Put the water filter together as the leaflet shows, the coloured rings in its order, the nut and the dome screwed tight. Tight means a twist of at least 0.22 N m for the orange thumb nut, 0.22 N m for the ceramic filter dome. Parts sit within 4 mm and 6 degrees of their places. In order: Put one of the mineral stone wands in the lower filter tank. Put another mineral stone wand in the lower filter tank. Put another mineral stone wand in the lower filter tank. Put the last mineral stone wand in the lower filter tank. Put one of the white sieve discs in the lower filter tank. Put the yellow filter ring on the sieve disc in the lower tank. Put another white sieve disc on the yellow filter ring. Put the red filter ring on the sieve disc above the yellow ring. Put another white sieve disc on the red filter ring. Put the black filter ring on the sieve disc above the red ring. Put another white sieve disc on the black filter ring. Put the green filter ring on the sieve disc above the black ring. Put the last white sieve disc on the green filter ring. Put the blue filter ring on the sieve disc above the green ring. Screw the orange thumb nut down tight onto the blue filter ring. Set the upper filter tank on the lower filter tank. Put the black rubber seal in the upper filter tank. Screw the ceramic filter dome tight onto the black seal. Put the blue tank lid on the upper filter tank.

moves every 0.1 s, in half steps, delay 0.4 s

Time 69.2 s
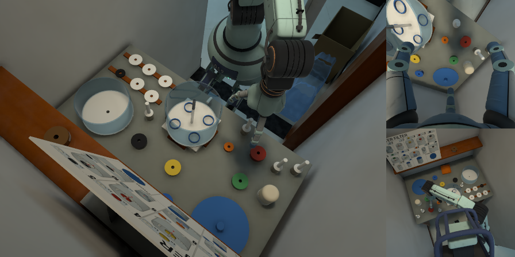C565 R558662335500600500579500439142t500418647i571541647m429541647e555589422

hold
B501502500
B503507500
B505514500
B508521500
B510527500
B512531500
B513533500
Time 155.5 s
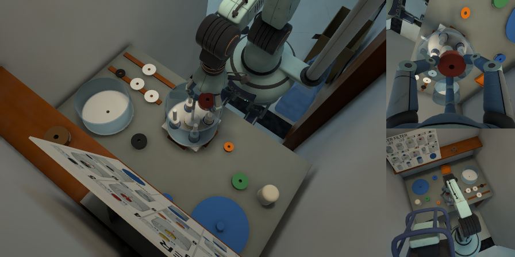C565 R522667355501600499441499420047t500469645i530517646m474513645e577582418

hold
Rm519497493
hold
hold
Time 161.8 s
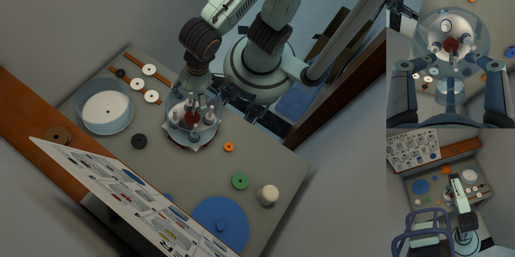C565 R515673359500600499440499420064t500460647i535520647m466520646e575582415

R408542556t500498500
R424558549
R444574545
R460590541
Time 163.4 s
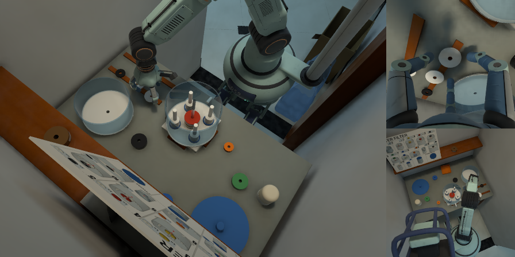C565 R477713387500600500440500420071t500456647i538522647m462522646e542594403

R498540499
R500528500t500501500i499500500m501500500
R502518501t500505499i494497499m505497499
R500508500t500501500i499500500m500500501
Rm500500501
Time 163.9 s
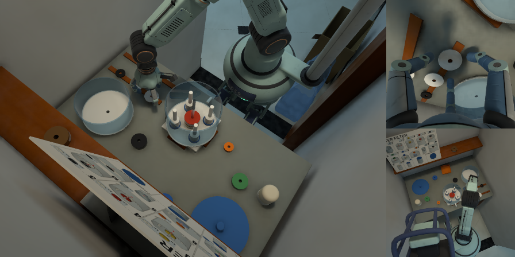C565 R477718386500600500440500420071t500456647i538522647m462522646e538597402

hold
Rt500512500i490494500m510494500
Rt500512500i490494500
Rt500512500i490494500m510494500
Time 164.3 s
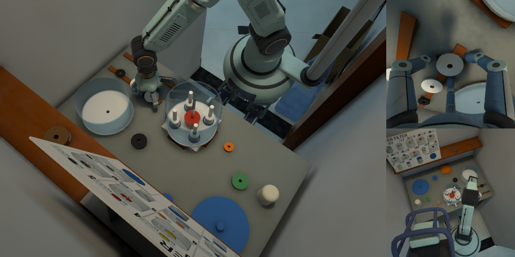C565 R477722386500600500440500420068t500458647i536521646m463521647e537598402

Rt500504499i495497499m506496498
Rt500509497i488493496m513493495
Rt500514494i481489491m520489491
Rt500515494i480489491
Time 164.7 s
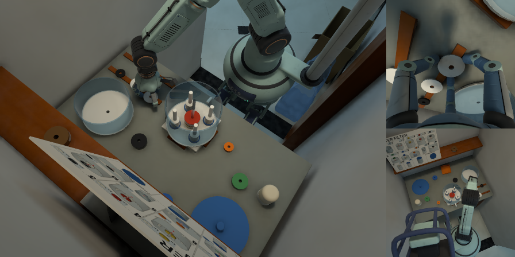C565 R477721386500600500440500420050t500468647i529517647m471517647e537597402

hold
hold
R501478498i481488492m519491493
R504452498
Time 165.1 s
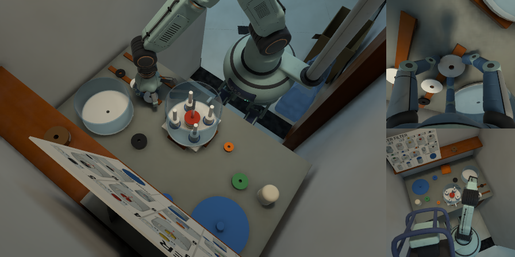C565 R477721386500600500440500420047t500469646i528516646m472515646e537597402

R510426492
R514410485
R518398478
R525400475
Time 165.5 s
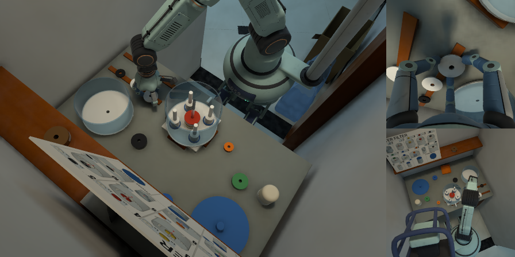C565 R477716386500600500440500420047t500469646i528516646m472515646e540595403

R531402470m519492493
R540408466
R553420460
R566430454
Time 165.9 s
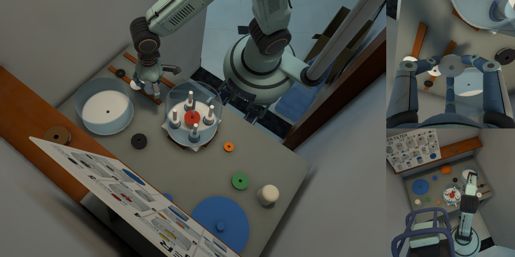C565 R482696382499600500440499420047t500469646i528516646m472515646e553589406

R577444449
R581454447
R583464446t500513496m520493493
R581476449
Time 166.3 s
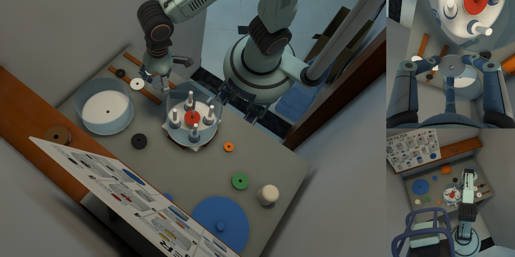C565 R493678373499600500440500420047t500469646i528516646m472515646e566584410

R567494462
R548510469
R526524481
R510530492
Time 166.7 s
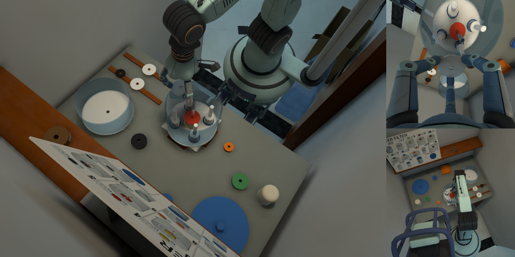C565 R510669362499600500440500420047t500469646i528516646m473516646e575582415

R501520498
hold
R500502500
hold
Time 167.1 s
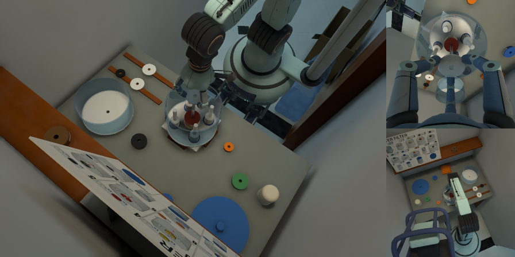C565 R517673358499600500440500420047t500469646i529516646m473516646e575582416

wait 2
R500502500
R497506501
R497508501
R499510502
R500508500
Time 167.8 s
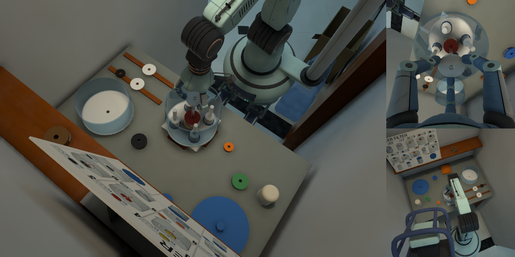C565 R517674358500600500440500420047t500469646i529516646m473516646e575582416

R500506500i480490491m519493493
hold
R500502500
R500502500
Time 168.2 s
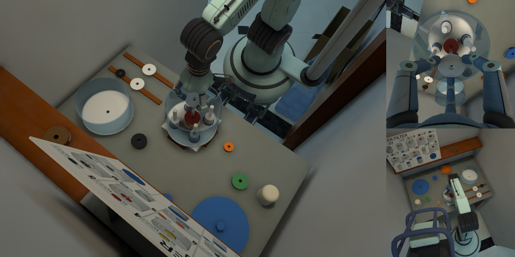C565 R517676358500600500440500420047t500469646i529516646m473516646e574582415

R500504500
R500504500
hold
R501502498
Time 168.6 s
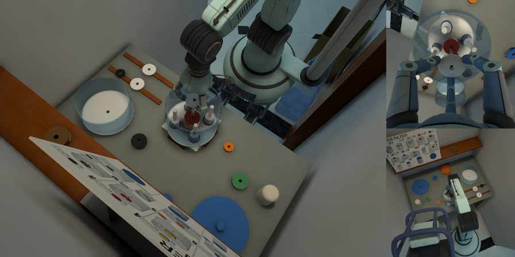C565 R517677358500600500440500420047t500470646i529516646m473516646e574582415

R500504500
R500504500
hold
hold
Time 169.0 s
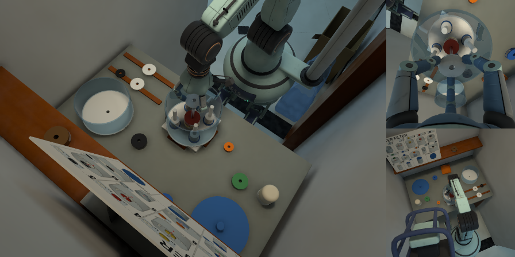C565 R517678358500600500440500420047t500470646i529516646m473516646e574582415

R500514500
R500528500
R500534500
R500534500
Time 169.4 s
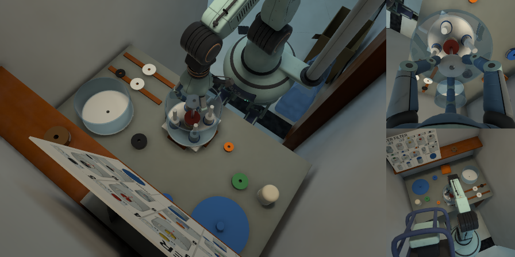C565 R517678358500600500440500420047t500470646i529516646m473516646e574582415

R500534500
R500534500
R500534500t501512496i479490492
R500534500
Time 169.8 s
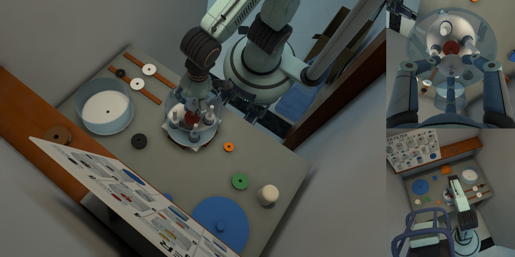C565 R517684358500600500440500420047t500470646i529516646m473516646e572583413

R501532503
R501528503t501505498i484493495m514495496
R500516500t500493502i504503502m495502502
Rt500487503i518509506m483506505
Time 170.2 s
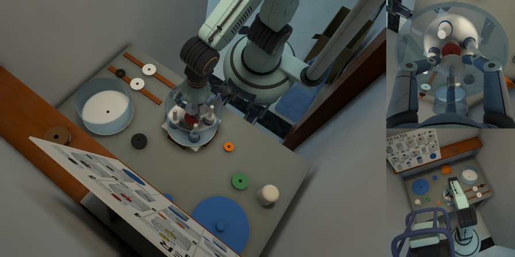C565 R517691358500600500440500420047t500470646i529516646m473516646e569584410

R498498496t500484503i521511505m480509504
Rt500488502i514507502m486507502
Ri507504501
R501500498t500497501m496502501
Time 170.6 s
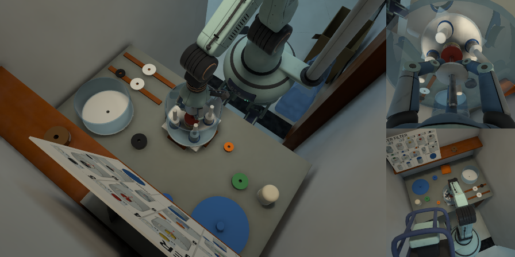C565 R517696358500600500440500420027t500476644i517511643m484512643e568584409

Rt500498500
hold
R500496500
R500478500
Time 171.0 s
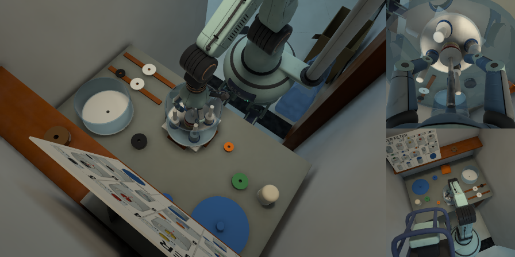C565 R517696358500600500440500420060t500462646i533519646m467519646e568584408

R500458500
R500434500
R500420500
R498424499
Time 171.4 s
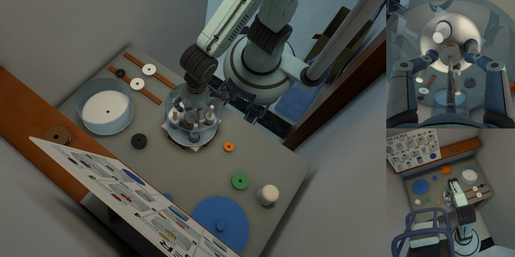C565 R517695358500600500440500420063t500460646i534520646m466520647e569584409

R490438496i501500500
R473456490501502498500
R453476485501504498500t500498500i502501500m498501500
R429496477500506500500
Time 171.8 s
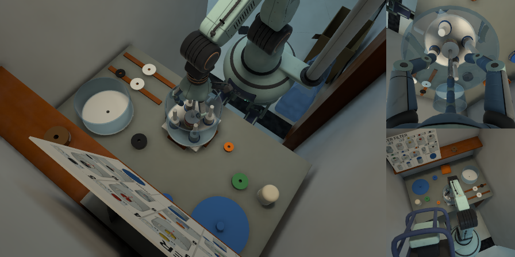C565 R517680358500600500440499420063t500460646i534520646m466520647e574583414

R411508473500508500500t500497500i503502500m497501500
R405516471500508500500m498501500
R405524471499508502500t500498500m498501500
R412534471501508503500
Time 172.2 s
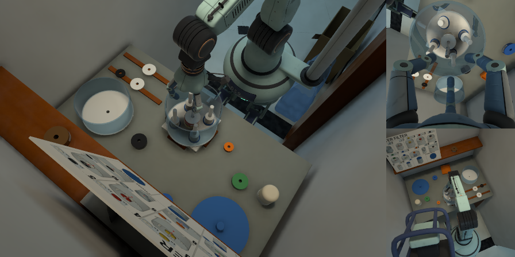C565 R509672355500600500438500421065t500459646i535520646m465520647e569584410

R419546471501508503500
R430564473499508502500i501500500
R445580475499508502500
R458590476499508502500
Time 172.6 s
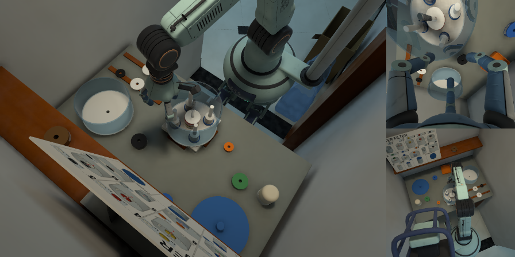C565 R489676349501600500434501425070t500457646i537522646m463521647e553591398

R467592477499506502500
R474590481499504502500
R481582486499504502500
R489560491
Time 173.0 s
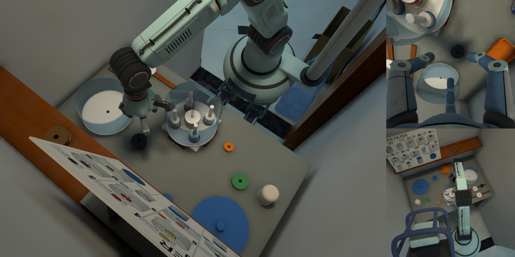C565 R475691343501600501429501429071t500457646i538521646m462522647e540601390

R493540496
R498520499
R500508500
hold
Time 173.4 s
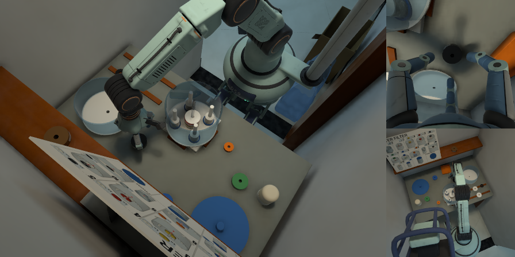C565 R470709340501600501427501432071t500457646i538521646m462522647e533609385

hold
hold
R503518499
R504538500i499500500m501499500
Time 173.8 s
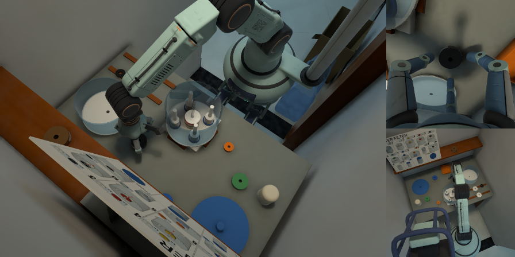C565 R469713339500600500427500432071t500457646i538521646m462522647e532610384

R504542500t500504500i494497499m506497499
R502534501t500500501i499500500m501500500
R500518500t500505499i494497499m506497499
Rt500499500i502501500m498501500
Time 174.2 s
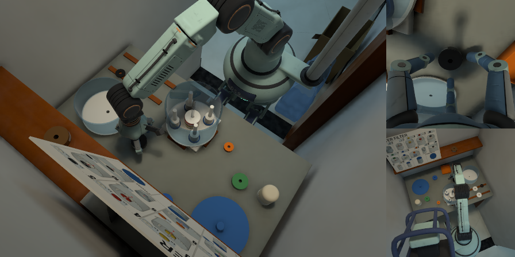C565 R470717339500600500427500432071t500457646i538521646m463522647e531611383

Ri502501501
Rt500505501i496498501m504497501
Rt500511500i490494500m510494500
Rt500512500i490494500
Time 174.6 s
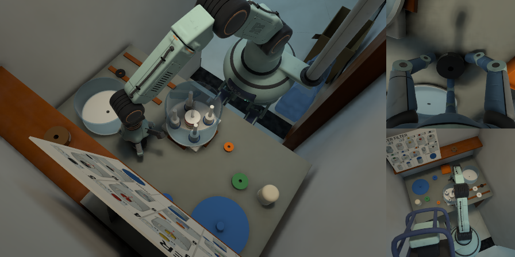C565 R470721339500600500427500432063t500459646i534520646m466520646e530613382

Rt500505499i494496499m506497499
Rt500509497i487493495m512493495
R500502500t500515494i479488491m520488491
Rt500517494i478488490m522488490
Rt500516494
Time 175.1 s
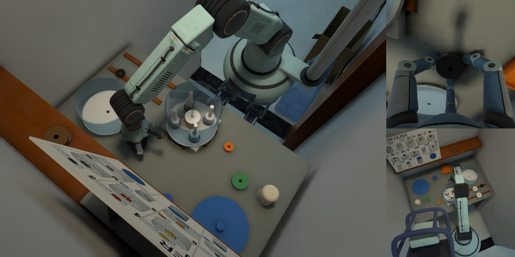C565 R470721339500600500427500432051t500467647i529517647m471517647e530612382

hold
hold
R503476499
R504450500500498500500
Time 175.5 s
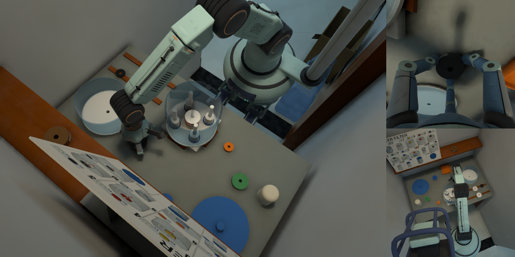C565 R470722339500600500427500432048t500468646i528516646m472516646e530613382

R511424505500496500500
R520408510500494500500
R526396514500492500500
R533396518500492500500
R541400521501492498500
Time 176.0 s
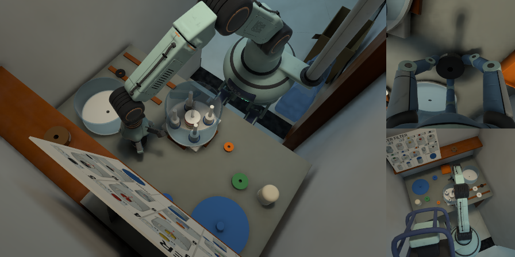C565 R471715339500600500427500431048t500468646i528516646m472516646e533608385

R551402525501492498500
R565416529501492498500
R578428530501490498500
R589442532501490498500i479490491
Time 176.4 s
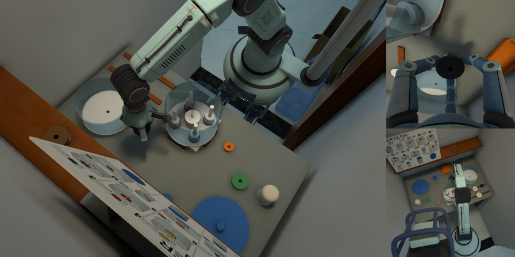C565 R477692343499600499431499427048t500468646i528516646m472516646e544597392

R593450532501492498500
R596458532501494498500
R591468531501496498500
R574488525501496498500
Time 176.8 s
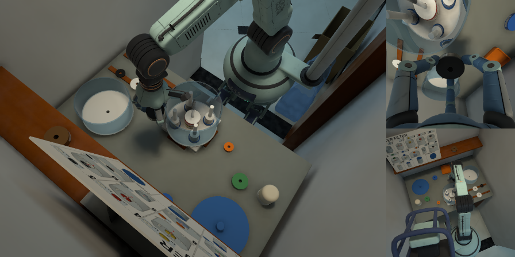C565 R492675349500600499436499423048t500468646i528516646m472516646e560588403

R555506518
R530522509501500498500
R510530504
R502522501
